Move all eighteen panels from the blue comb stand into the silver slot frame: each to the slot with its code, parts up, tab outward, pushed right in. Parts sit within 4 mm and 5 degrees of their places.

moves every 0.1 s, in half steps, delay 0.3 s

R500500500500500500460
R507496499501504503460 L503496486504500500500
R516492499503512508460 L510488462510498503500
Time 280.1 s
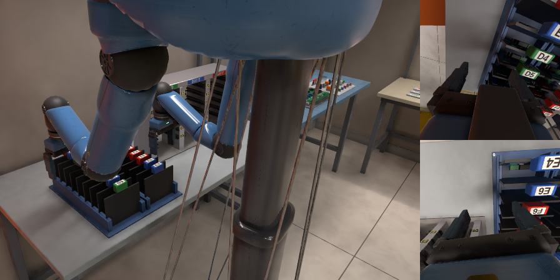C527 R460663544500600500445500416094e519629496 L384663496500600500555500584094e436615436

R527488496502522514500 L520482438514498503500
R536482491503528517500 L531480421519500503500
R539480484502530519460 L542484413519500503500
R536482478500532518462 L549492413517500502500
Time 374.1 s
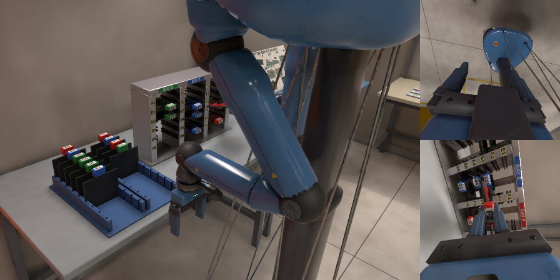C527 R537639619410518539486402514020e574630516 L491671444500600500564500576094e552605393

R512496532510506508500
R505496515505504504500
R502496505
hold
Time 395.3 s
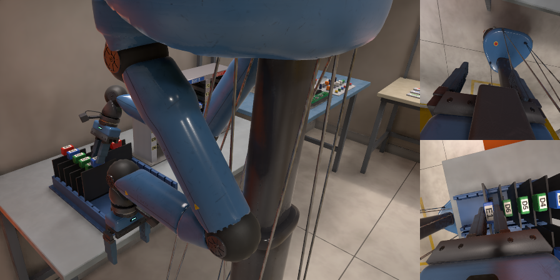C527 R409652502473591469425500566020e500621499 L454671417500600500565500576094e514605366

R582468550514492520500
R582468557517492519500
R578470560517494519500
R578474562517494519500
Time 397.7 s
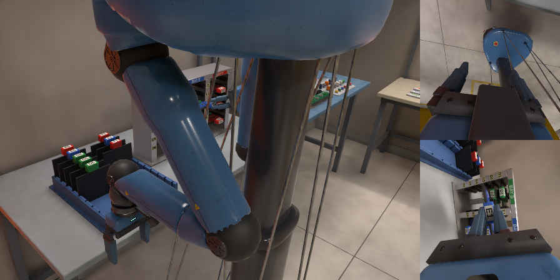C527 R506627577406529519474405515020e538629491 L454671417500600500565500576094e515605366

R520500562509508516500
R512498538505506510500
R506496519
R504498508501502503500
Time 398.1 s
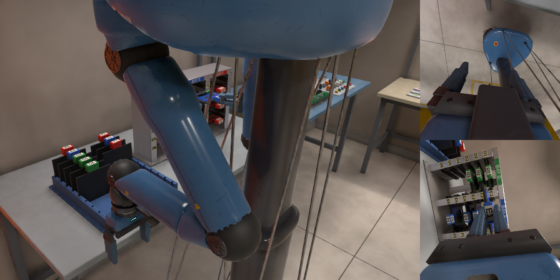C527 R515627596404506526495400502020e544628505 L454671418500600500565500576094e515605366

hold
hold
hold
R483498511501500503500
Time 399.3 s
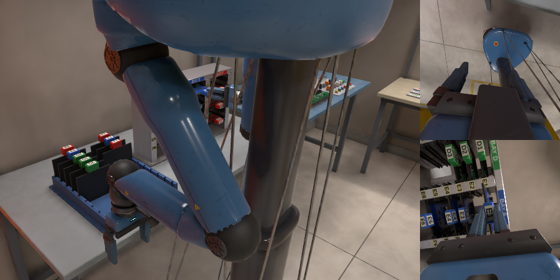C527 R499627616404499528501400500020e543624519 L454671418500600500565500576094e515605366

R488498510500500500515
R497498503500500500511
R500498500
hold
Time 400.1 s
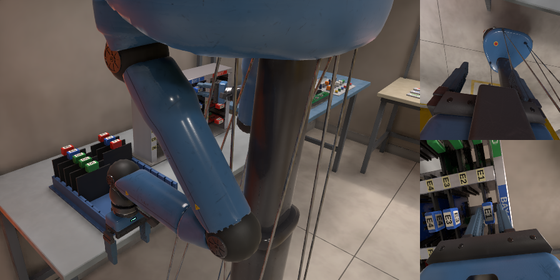C527 R490627624404500529500400500031e540621527 L454671417500600500565500576094e515605366

hold
hold
R522500480
R539498457499500497500
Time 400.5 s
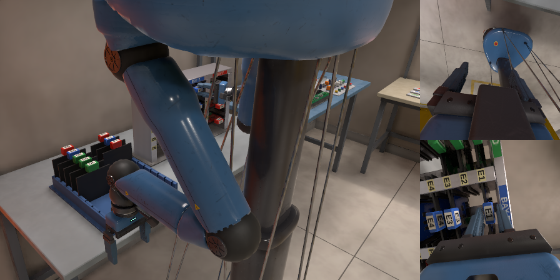C527 R491627623404499529500400500031e541621527 L454671417500600500565500576094e514605366

R513492428491498488500
R473486410482494479500
R449486405478494473500
R437488409478494471500
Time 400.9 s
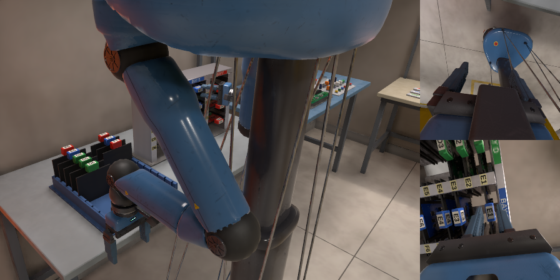C527 R495627617404502529498400501031e542623522 L454671418500600500565500576094e514605366

R430492416480492474500
R428498421482494474500
R426506422482496474500
R423510424481498476500
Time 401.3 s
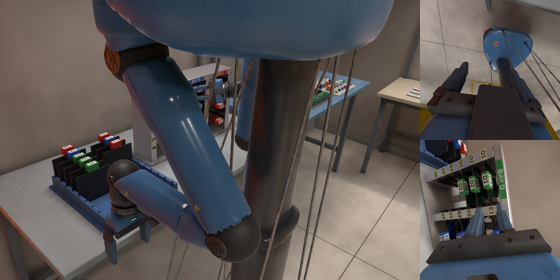C527 R486624599406523524480403514031e538628507 L454671417500600500565500576094e514605366

R423516424483500477500
R424522426483502477500
R426530429482506479500
R428536429483508481500
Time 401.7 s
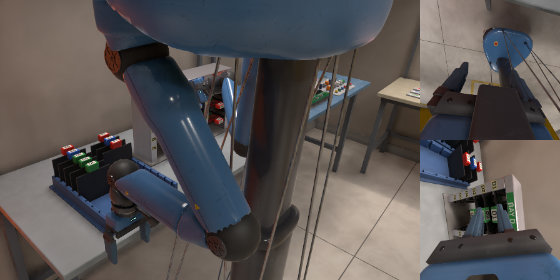C527 R467626579413547516459413529031e535629499 L454671418500600500565500576094e514605366

R430540428483508481500
R435544428484508479500
R436544424484506479500
R437540420482506479500
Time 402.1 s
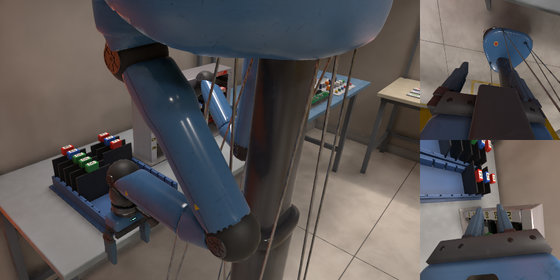C527 R451633563423562513447426541031e534629493 L454671417500600500565500576094e514605366

R438536418482504479500
R439534416480504478500
R439532416479504476500
R436530418478502473500
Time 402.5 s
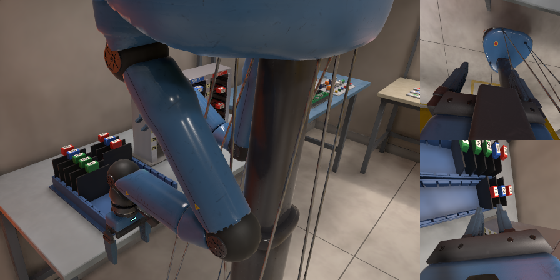C527 R437642545435576509439441553031e532629493 L454671417500600500565500576094e514605366

R430528422478500473500
R426528429476498472500
R424530434476498472500
R423528441475498474500
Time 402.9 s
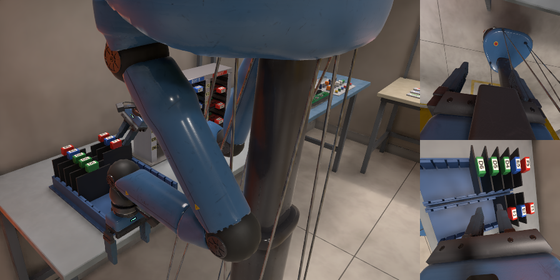C527 R423650527451587497431463562031e521628496 L454671417500600500565500576094e514605366

R436522454478498479500
R455514467485498484500
R475508480491500490500
R490502492495500496500
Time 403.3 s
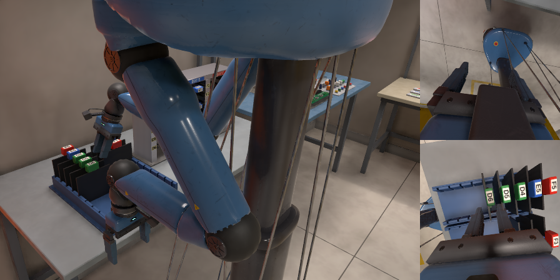C527 R406656513471594481425490565031e500621500 L454671417500600500565500576094e514605366

R497500497
hold
hold
hold
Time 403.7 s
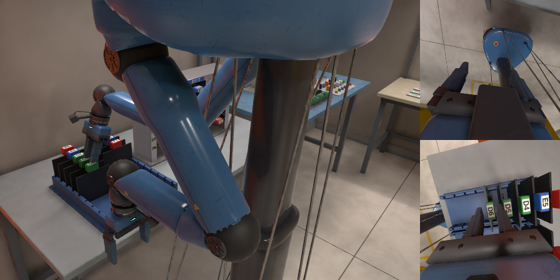C527 R401658509477594475424499566031e491615502 L454671417500600500565500576094e514605366

R500524500498500499500
R501544498
R503540499
R502524501500500500469
R500510500
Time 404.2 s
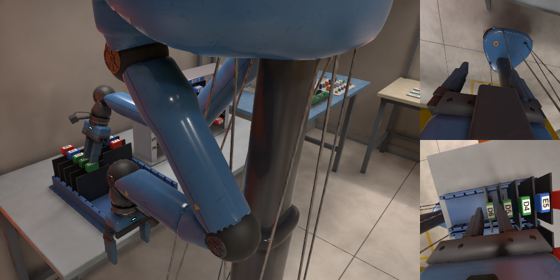C527 R401660508477594474424500565031e490615502 L454671417500600500565500576094e515605366

R498502499
R500500500
hold
hold
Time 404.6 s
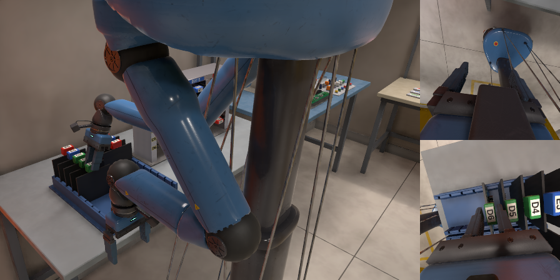C527 R401666508478594474424500565024e491616502 L454671417500600500565500576094e514605366

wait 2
R500474500
R500444500
R498416499
R504406501501500503500
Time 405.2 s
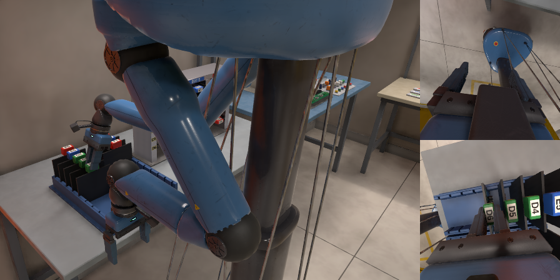C527 R401666508478594474424500565020e491616502 L454671417500600500565500576094e515605366

R526430509502494511500
R552466521503488520500
R571486534505486527500
R580492543506486532500
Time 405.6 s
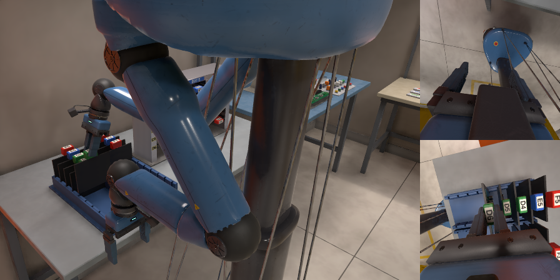C527 R401650509477594474424499566020e490615502 L454671417500600500565500576094e514605366

R581502552508486532500
R578510555508488532500
R576514555508492532500
R575516552509492533500
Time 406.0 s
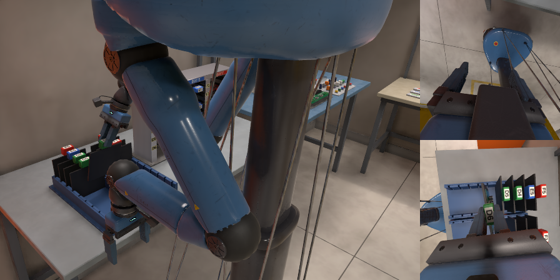C527 R413645514464590475421484559020e507623501 L454671417500600500565500576094e515605366

R575516546511492534500
R575516540509492533500
R575518535509492533500
R575520533512492532500
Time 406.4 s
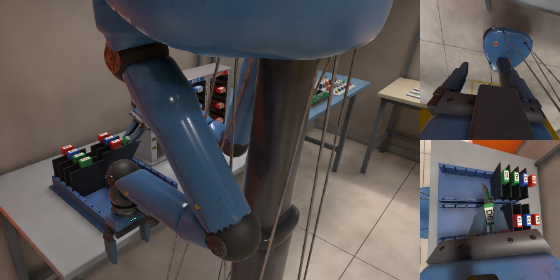C527 R433648528441577476424458550020e527629496 L454671418500600500565500576094e515605366

R577526534512492532500
R579534535510492531500
R578542536512496532500
R576548538513502530500
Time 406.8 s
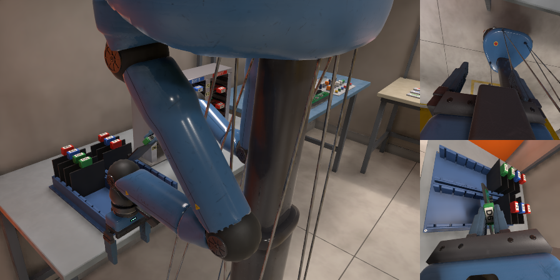C527 R449652537424561477435436541020e539629486 L454671417500600500565500576094e515605366

R574550537513508528500
R568550535516512527500
R561546532518516526500
R552542531519518524500
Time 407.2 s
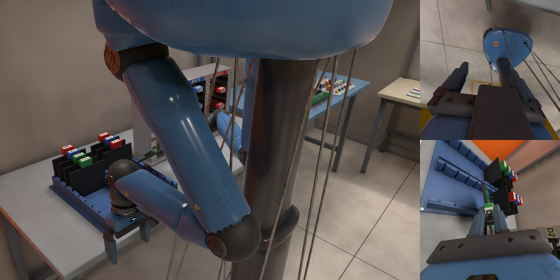C527 R467660545412542479453418533020e540629480 L454671417500600500565500576094e515605366

R542538530518520521500
R533532531519522517500
R526528533520524516500
R519522535521524514500
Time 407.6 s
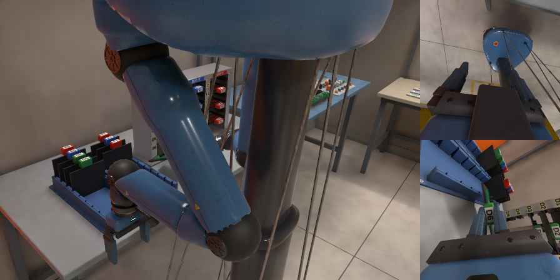C527 R481671553403524495475407526020e537629480 L454671417500600500565500576094e515605366

R512516536521524512500
R506512538521526512500
R499510533518522509500
R496506528513516505500
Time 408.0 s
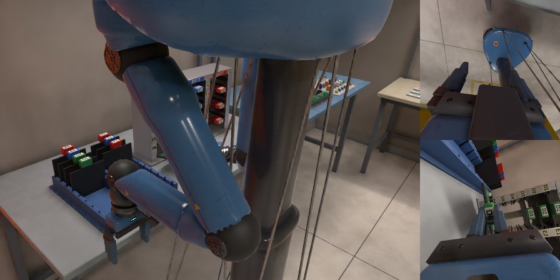C527 R487676559402512513490402516020e537629483 L454671417500600500565500576094e515605366

R498502518508510503500
R499500508504506501500
hold
hold
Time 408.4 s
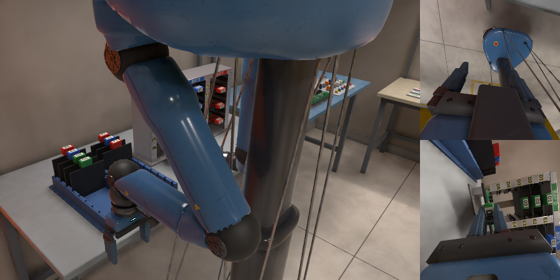C527 R487679568405501533499400501020e537629486 L454671417500600500565500576094e515605366

R500498500
hold
R497498501
R485498512501500503500
R472498526
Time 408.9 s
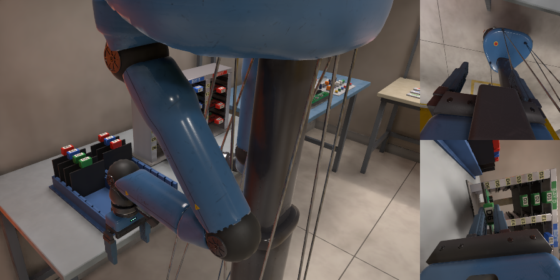C527 R487679569406500535500400500020e537629486 L454671417500600500565500576094e515605366

R453500543
R437500558
R426498565
R425498567
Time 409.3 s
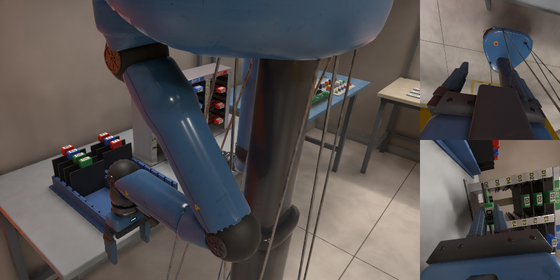C527 R484679572406499535501400500020e537630489 L454671417500600500565500576094e515605366

R440498555
R457498538
R476498521
R488498510500502500515
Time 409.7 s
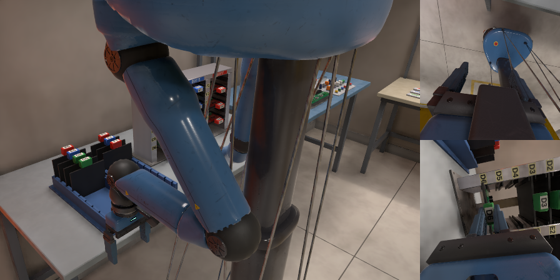C527 R468679585406499535501400499020e534628505 L454671418500600500565500576094e515605366

R497498503500500500511
R500498500500500500500
hold
hold
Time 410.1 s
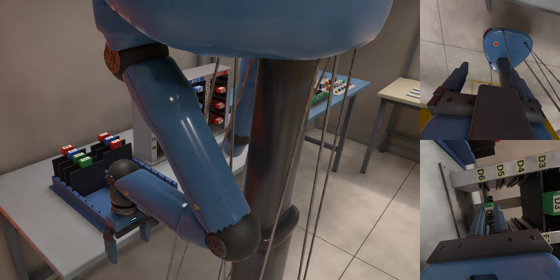C527 R462680591407499536501400500020e531626513 L454671418500600500565500576094e514605366

hold
hold
R502498501
hold
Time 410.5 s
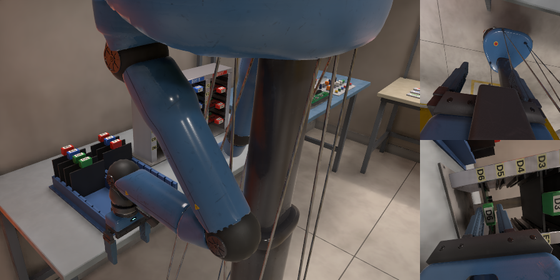C527 R461679591407499536501400500031e531626513 L454671417500600500565500576094e515605366

hold
hold
R523500478
R541500457498498499500
R528502444490492492500
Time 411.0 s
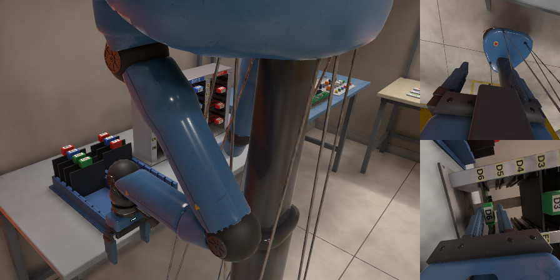C527 R462679591407499536501400500031e531626513 L454671417500600500565500576094e514605366

R502502441480486484500
R482500445475484480500
R468496452476482479500
R457492459476482479500
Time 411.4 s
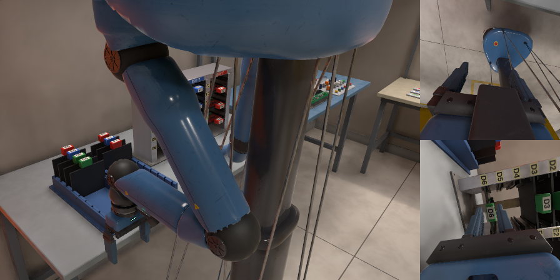C527 R467680583406503533498400503031e535628502 L454671418500600500565500576094e514605366

R448486462476484479500
R439480463476486479500
R433478461475488476500
R429476455475490474500
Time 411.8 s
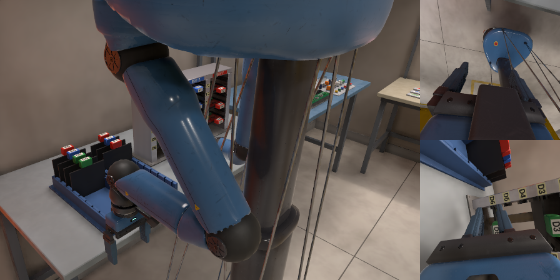C527 R461679572405524518480404520031e536629493 L454671417500600500565500576094e514605366

R428474453475492474500
R429474449475494474500
R432474448475496474500
R437472445476496472500
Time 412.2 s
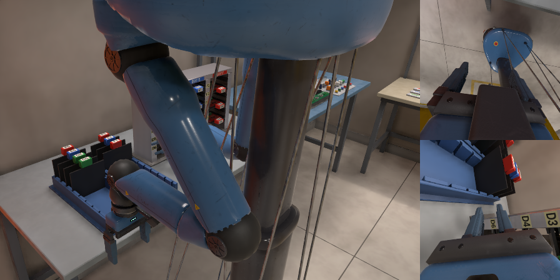C527 R446674563410543503460415534031e535629493 L454671417500600500565500576094e514605366

R441470445477496470500
R440466447478498471500
R439462446478498471500
R437460445479498469500
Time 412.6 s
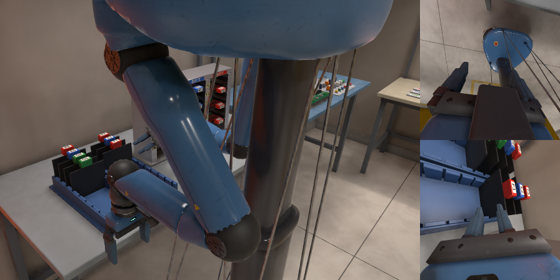C527 R431669551421561491442433546031e530629497 L454671417500600500565500576094e514605366

R435460445479500469500
R430464441481502470500
R429470436482504468500
R428484434482506468500
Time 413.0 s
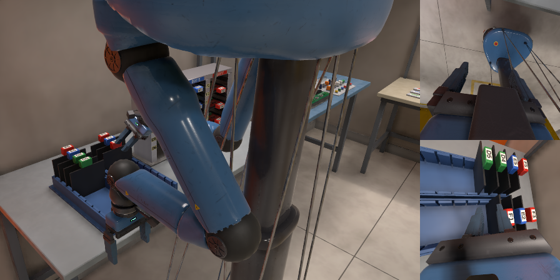C527 R420662541435574480430453554031e517626503 L454671417500600500565500576094e514605366

R432498435484506469500
R447508445488506474500
R464510459492506482500
R481508476495506490500
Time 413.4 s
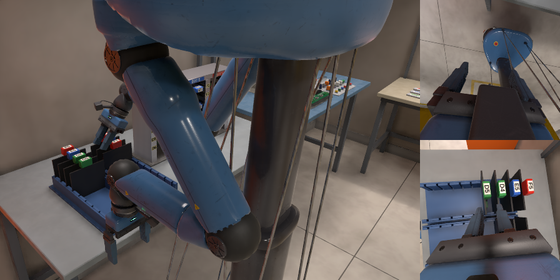C527 R404655527454584471423479560031e498618508 L454671417500600500565500576094e514605366

R491504488498504495500
R498502495
hold
hold
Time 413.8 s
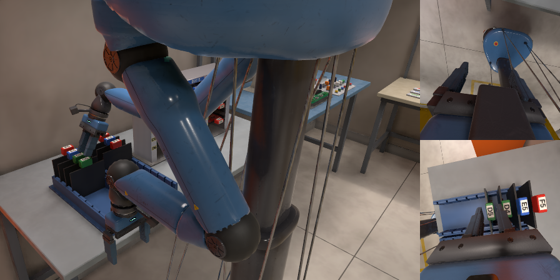C527 R393657516469588465424499565031e486611508 L454671417500600500565500576094e514605366

R500524500
R501546498
R501540498497500501500
R500522500497500501469
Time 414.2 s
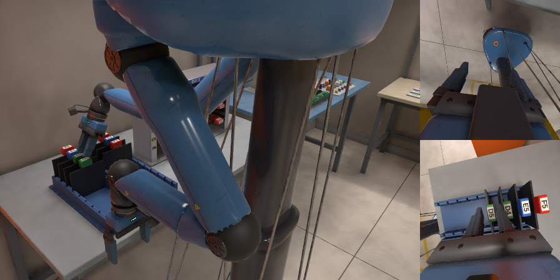C527 R393657515469588465425500566031e486611508 L454671417500600500565500576094e515605366

R502510501500500500500
R500504500
R500502500
hold
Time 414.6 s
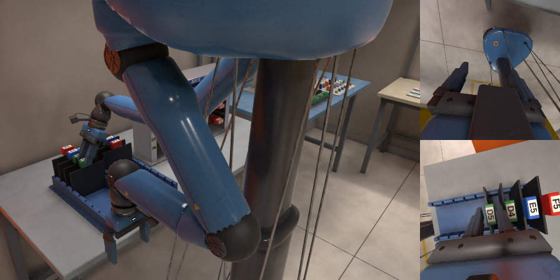C527 R393665515469588464425500566031e486611508 L454671417500600500565500576094e515605366

hold
hold
hold
R500472500
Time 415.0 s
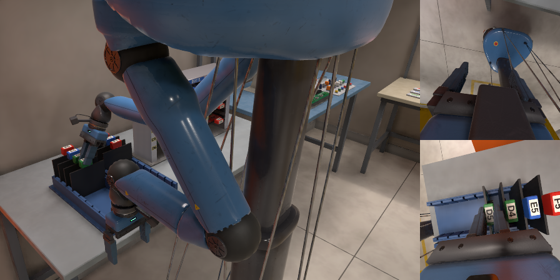C527 R393666515469588464425500566020e486611508 L454671417500600500565500576094e515605366

R500442500
R501418498
R504408499501498503500
R527434508500492511500
R553470519501488520500
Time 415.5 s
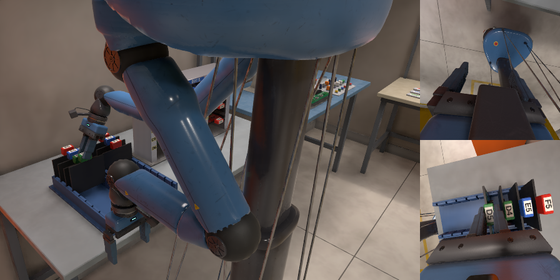C527 R393660515469588464425500566020e486611508 L454671418500600500565500576094e514605366

R572490530503486527500
R585494537504486529500
R589500542504488529500
R586504545506490530500
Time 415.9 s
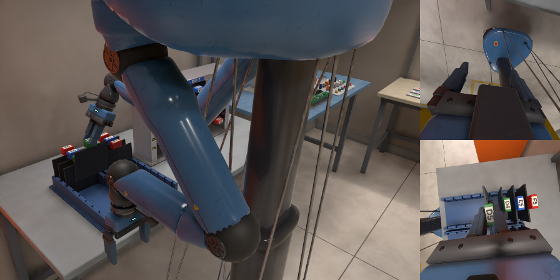C527 R399646517463586464422493562020e492615508 L454671417500600500565500576094e515605366

R583508547506494530500
R583512547507496528500
R586512544509494529500
R588512540508494531500
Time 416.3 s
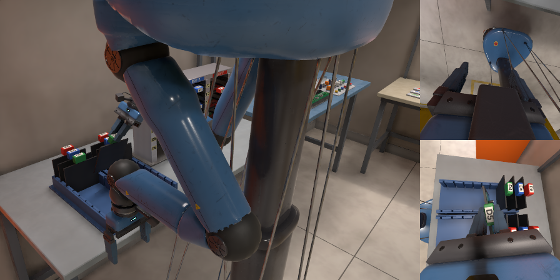C527 R420646528446576463421469553020e512624505 L454671418500600500565500576094e515605366

R590512534510496531500
R591510530513496530500
R591508526515496531500
R589508523516498531500
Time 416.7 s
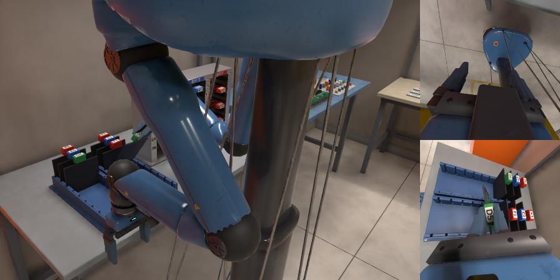C527 R439649538431563465429449548020e528628499 L454671418500600500565500576094e515605366

R586512522517500529500
R583514523518502528500
R580516525520504528500
R575518527520508528500
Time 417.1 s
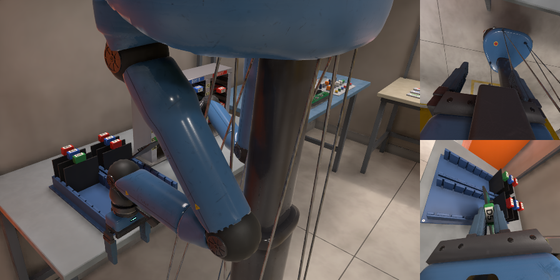C527 R460651544417548470444428540020e537630488 L454671417500600500565500576094e515605366

R568522529520512526500
R559524530521514524500
R548524532520516522500
R537526532520518520500
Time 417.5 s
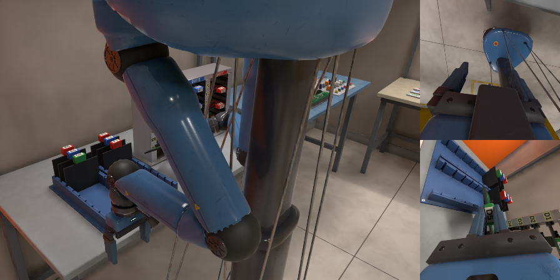C527 R477654550407532481463412530020e538629482 L454671417500600500565500576094e515605366

R528526535520518520500
R519526536520520520500
R507528539521522518500
R497530537521522514500
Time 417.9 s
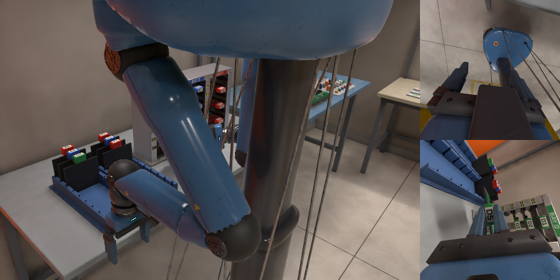C527 R487660557401517497483403519020e537629481 L454671417500600500565500576094e515605366

R493526531517518510500
R493522525513516507500
R496514516507510505500
R498508506504504501500
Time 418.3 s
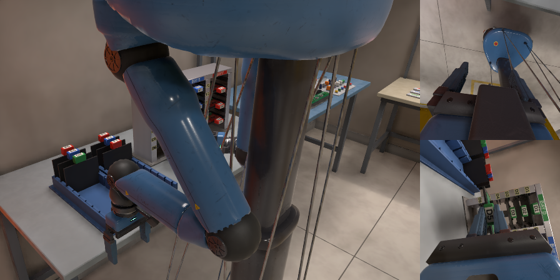C527 R488666565401503515498400505020e537629484 L454671418500600500565500576094e515605366

R499502502502502501500
hold
hold
hold
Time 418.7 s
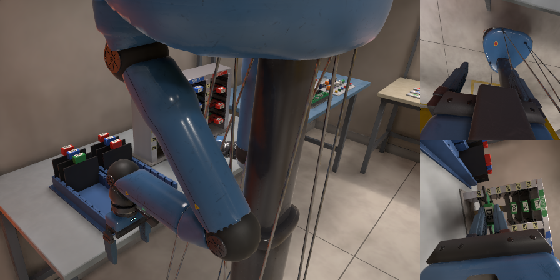C527 R487669568402500521500400500020e537629487 L454671418500600500565500576094e515605366

R485498512502500501500
R469498527
R452498545
R437498558
R428498565
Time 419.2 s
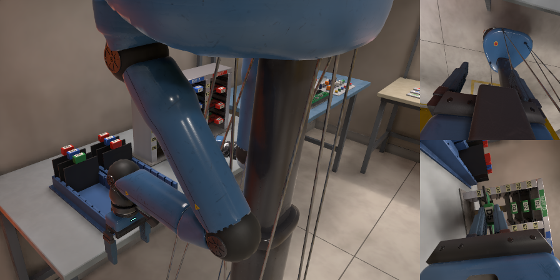C527 R486669569402499522500400499020e537630487 L454671417500600500565500576094e515605366

R428498565
R438498554
R456498540
R475498523
